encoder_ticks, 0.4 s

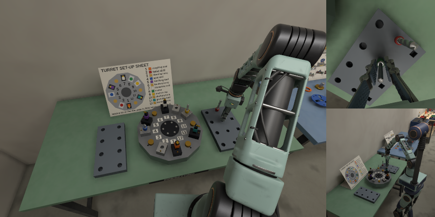R joints 23 52 3 89 -4 40 -86, 546 -197 36, -1 0 -100, 93 -38 -1, 21. Torso joints 441. Base. Camera -2 137 724, 65 2 -76, 3 -100 0
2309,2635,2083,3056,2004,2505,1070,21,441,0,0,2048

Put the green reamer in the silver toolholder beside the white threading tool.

2297,2550,2090,3076,2006,2571,1087,10,441,0,0,2048
